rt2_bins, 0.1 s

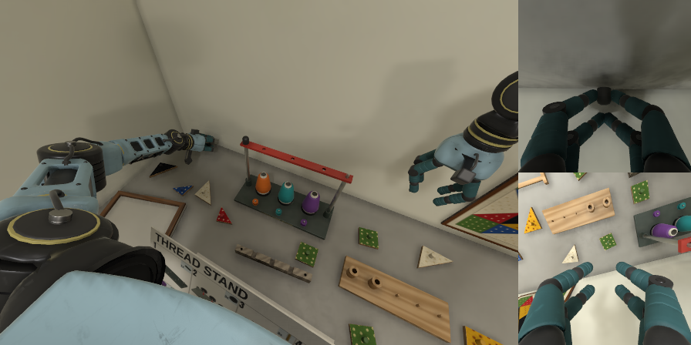R 513 -166 276, 0 0 -100, 25 97 0, 30, tips 19 -23 131, 19 23 131, -19 23 131, -19 -22 131. L 605 543 38, 79 1 -61, -1 100 0, 13, tips 19 14 130, 19 -15 130, -19 -5 130, -19 5 130. Base. Head 28 50. Camera 122 38 630, 56 30 -77, 47 -88 0

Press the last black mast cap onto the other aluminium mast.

0 128 128 128 128 128 128 186 128 128 128 128 128 128 128 128 128 128 128 128 126 128 132 128 128 128 255 128 127 128 128 128 128 128 128 128 128 128 128 128 128 128 128 128
